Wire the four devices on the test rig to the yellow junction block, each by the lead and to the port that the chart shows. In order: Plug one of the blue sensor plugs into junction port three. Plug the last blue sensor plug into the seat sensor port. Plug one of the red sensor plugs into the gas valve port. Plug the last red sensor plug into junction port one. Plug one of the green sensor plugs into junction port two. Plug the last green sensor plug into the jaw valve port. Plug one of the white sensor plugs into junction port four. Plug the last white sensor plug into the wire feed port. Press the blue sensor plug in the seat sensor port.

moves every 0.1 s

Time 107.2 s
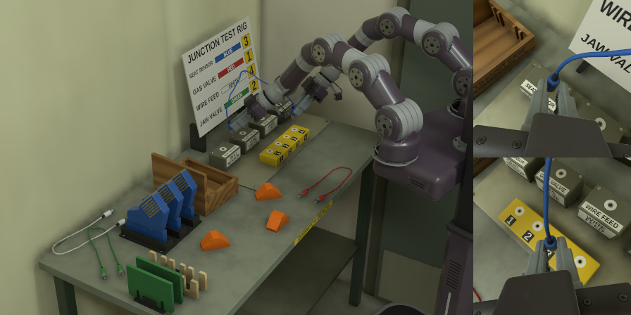C531 R553812839435573479469500595014e629721820 L498807808425566503504500600014e572721767

R489523499499501504500 L480519498501501506500
R496516499 L493514499
R500507499 L500506499
L501500499500500501500
hold
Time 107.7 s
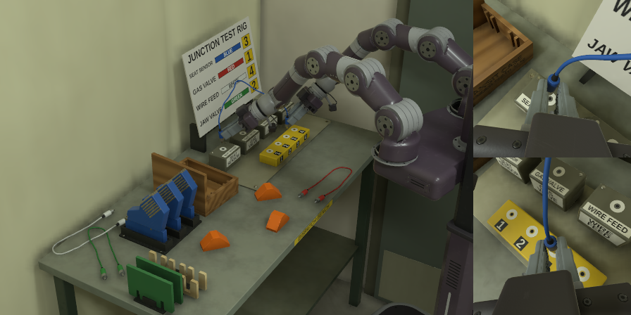C531 R549820839432570479470500595014e627729821 L493814808422562504505500600014e569729767

hold
hold
R501499500
R502499500 L502499500
hold
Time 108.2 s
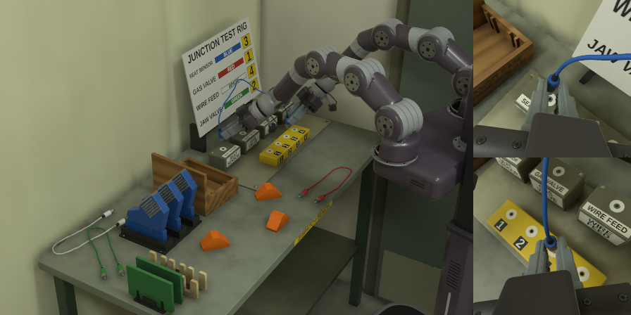C531 R549820839432570479470500595014e627729821 L492814808422562504505500600014e569729767

hold
hold
R500506498500500501500 L501505501501500501500
R500513497500500502500 L502512502501500503500
R500514498 L502513502
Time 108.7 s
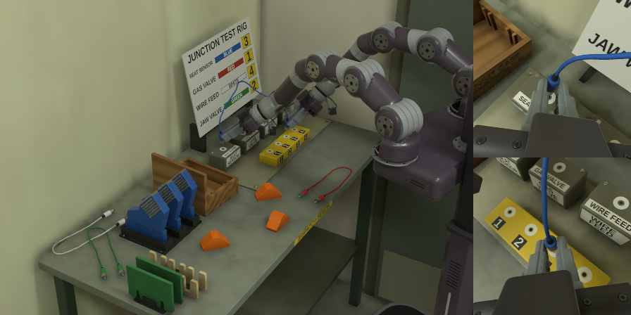C531 R549824838431569479470500595014e626732821 L493817809420560504504500600014e569732768

R500511499500500501500 L501509501
R501505499 L501505499
hold
hold
R501499499
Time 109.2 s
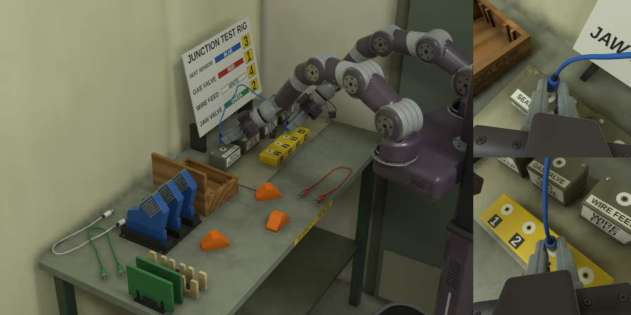C531 R549826838431569479470500595014e626735821 L493819809420560504505499600014e569735768

hold
hold
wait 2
R501500499 L501500499
R502501499 L502501499
R502503499 L501503499
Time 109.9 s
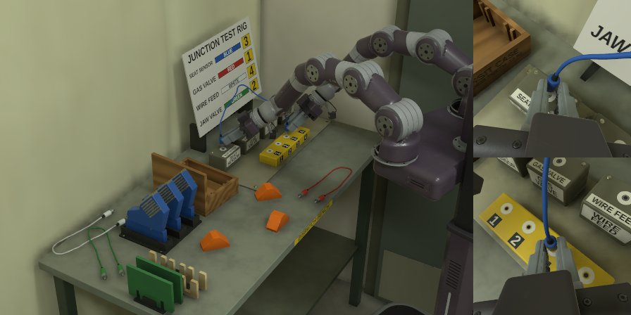C531 R549826838431569479470500595014e626735821 L493820809420560504505499600014e569735768

R501505500 L501505499
R501507500 L501506499
R501506499 L501506499
R501505499 L501507499
hold
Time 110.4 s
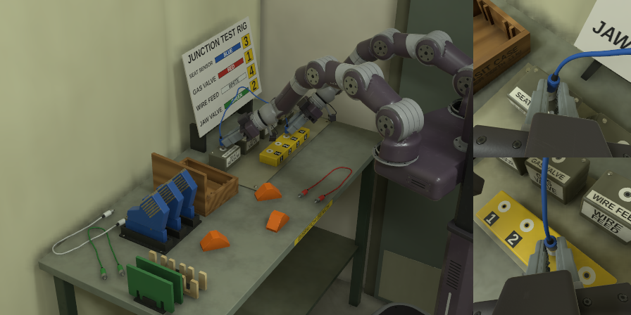C531 R549829838430568478470500595014e626738822 L493822809419559504505499600014e569738769

hold
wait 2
R501503499 L502505499
R501504499 L502506499
R502506499 L502508499
R502508499 L502510499
